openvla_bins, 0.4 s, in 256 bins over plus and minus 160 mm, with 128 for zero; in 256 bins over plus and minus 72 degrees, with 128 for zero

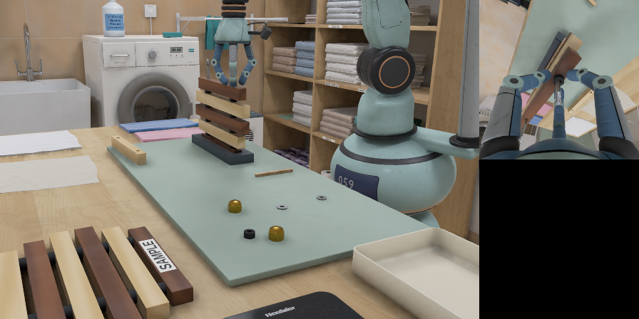R -16 -198 1203, -1 96 28, -87 13 -47, 30, tips 0 -23 146, 20 11 146, -20 11 146. Base. Camera 363, 1 -96 -28

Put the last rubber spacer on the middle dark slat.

129 90 114 128 128 128 54 128 128 128 128 129 128 128 128 128 128 128 128
